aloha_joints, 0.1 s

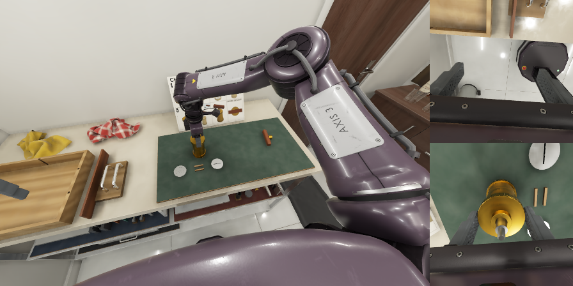R joints 110 0 -131 70 -58 32 -109, 570 -24 129, 0 0 -100, -100 -1 0, 67. L joints 17 123 -12 113 -83 31 107, 341 473 292, 0 0 -100, 0 -100 0, 110. Torso joints 805. Base. Head -12 51. Camera 131 -12 633, 61 -13 -78, -21 -98 0
[0.289, 2.138, -0.211, 1.969, -1.452, 0.545, 1.860, 1.00, 1.927, 0.007, -2.278, 1.221, -1.004, 0.558, -1.899, 0.60, 0.805, 0.000, 0.000, 0.000, -0.208, 0.889]

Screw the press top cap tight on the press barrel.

[0.289, 2.138, -0.212, 1.968, -1.452, 0.544, 1.859, 1.00, 1.873, 0.027, -2.191, 1.184, -1.102, 0.497, -1.557, 0.52, 0.805, 0.000, 0.000, 0.000, -0.205, 0.889]
